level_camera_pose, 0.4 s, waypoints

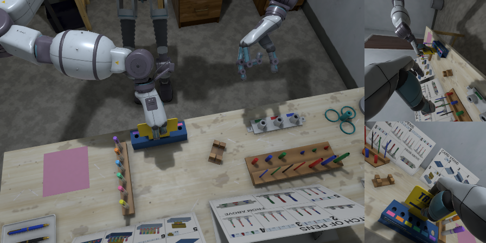R -79 858 389, -1 100 -8, 24 -8 -97, 0, tips 22 48 153, 30 66 154, 7 65 154. L 260 714 538, 22 64 -73, 96 0 29, 61, tips 21 -2 153, 21 -114 154, 8 -54 93. Base. Camera 987, 1 90 44, 100 -1 0
R480715347499600492524492403000t500500500i500500500m500500500 L565678384522564427596500529061t500500500i500500500m500500500 B500500500

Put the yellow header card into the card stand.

R480717347500600493524493403000t502525490i499487495m500491495 L565678384522564427596500529062
